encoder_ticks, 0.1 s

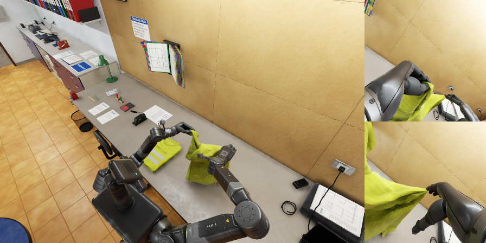R joints -48 137 50 116 45 -49 92, 550 -169 443, 42 4 -91, 91 8 42, 96, tips 15 -14 122, 21 109 123, 4 107 125, -13 106 122, -27 102 103. L joints 46 21 -20 117 36 -65 96, 539 55 533, 34 -92 -18, -94 -34 0, 0, tips 13 -42 124, 22 -50 126, 3 -50 126, -12 -47 122, -27 -49 109. Torso joints 380. Base. Camera -107 -433 1359, 55 49 -68, 62 -78 -6
1503,3610,2617,3364,2564,1490,3092,96,15,-14,122,21,109,123,4,107,125,-13,106,122,-27,102,103,2574,2285,1820,3377,2460,1306,3135,0,13,-42,124,22,-50,126,3,-50,126,-12,-47,122,-27,-49,109,380,0,0,2048

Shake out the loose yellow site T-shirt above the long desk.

1503,3610,2617,3365,2563,1489,3093,96,16,-12,123,20,111,122,4,107,125,-13,107,121,-28,105,102,2574,2285,1820,3378,2460,1306,3135,0,21,-81,101,18,-26,113,5,-37,119,-12,-47,122,-27,-49,109,380,0,0,2048
